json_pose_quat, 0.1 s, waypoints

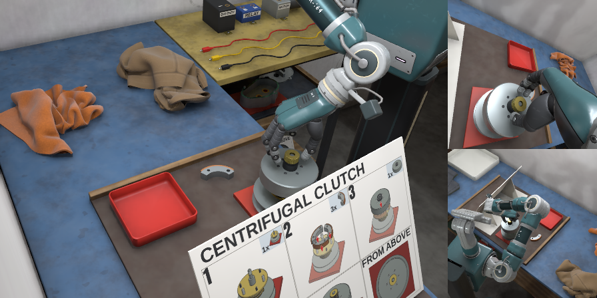R 457 50 164, 0 1 -100, 78 -63 0, 39, tips 15 20 124, 24 74 125, 6 73 125, -10 40 66, -21 40 59. Base. Camera 1025 413 743, -54 -52 -66, -73 68 6
{"arm": {"position": [0.457, 0.050, 0.164], "rotation": [0.004, -0.902, -0.431, -0.003], "gripper": 0.039, "thumb": [0.015, 0.020, 0.124], "index": [0.024, 0.074, 0.125], "middle": [0.006, 0.073, 0.125], "ring": [-0.010, 0.040, 0.066], "little": [-0.021, 0.040, 0.059]}, "base": [0.000, 0.000, 0.000]}

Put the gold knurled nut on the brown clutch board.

{"arm": {"position": [0.454, 0.051, 0.164], "rotation": [0.001, -0.996, -0.094, 0.001], "gripper": 0.029, "thumb": [0.015, 0.024, 0.124], "index": [0.024, 0.067, 0.125], "middle": [0.006, 0.069, 0.125], "ring": [-0.010, 0.040, 0.065], "little": [-0.022, 0.040, 0.058]}}
